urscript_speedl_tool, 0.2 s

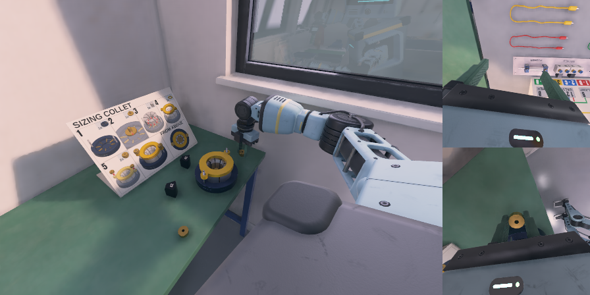R 94 482 584, 0 100 0, 65 0 -76, 31. L -630 234 -277, 0 100 0, -71 0 -71, 110. Base. Head -45 38. Camera 541, 0 62 79, 100 0 0

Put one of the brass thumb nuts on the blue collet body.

speedl(in_tool([0.003, 0.003, -0.164, 0.00, 0.00, 0.00]), a=5) # right
rq_move(255) # right
speedl(in_tool([0.000, 0.000, 0.000, 0.00, 0.00, 0.00]), a=5) # left
rq_move(0) # left
set_base([0.000, 0.000, 0.00])
set_head([0.00, 0.00])
